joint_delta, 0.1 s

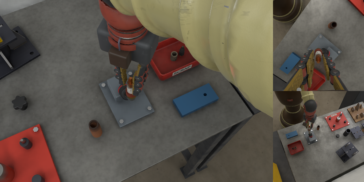R joints -16 23 26 76 0 54 -135, 657 184 169, 0 1 -100, 49 87 1, 22. Torso joints 256. Camera 366 206 714, 43 -5 -90, -14 -99 -1

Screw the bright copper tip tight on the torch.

R500500500500500500500485
